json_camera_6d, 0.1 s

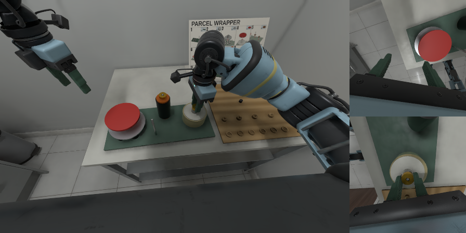R 84 -41 458, -1 59 81, -25 -79 56, 27. L -303 -96 354, 0 58 81, 92 33 -23, 76. Base. Head -5 54. Camera 455, 0 -58 -81
{"right": {"position": [0.084, -0.041, 0.458], "rotation": [-0.967, 0.197, -0.159, -0.253, -0.786, 0.564], "gripper": 0.027}, "left": {"position": [-0.303, -0.096, 0.354], "rotation": [0.400, -0.743, 0.536, 0.917, 0.326, -0.232], "gripper": 0.076}, "base": [0.000, 0.000, 0.000], "head": [-0.080, 0.949]}

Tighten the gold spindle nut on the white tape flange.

{"right": {"position": [0.084, -0.041, 0.458], "rotation": [-0.967, 0.199, -0.160, -0.255, -0.785, 0.564], "gripper": 0.042}, "left": {"position": [-0.303, -0.096, 0.354], "rotation": [0.400, -0.743, 0.536, 0.917, 0.326, -0.232], "gripper": 0.076}, "base": [0.000, 0.000, 0.000], "head": [-0.080, 0.949]}
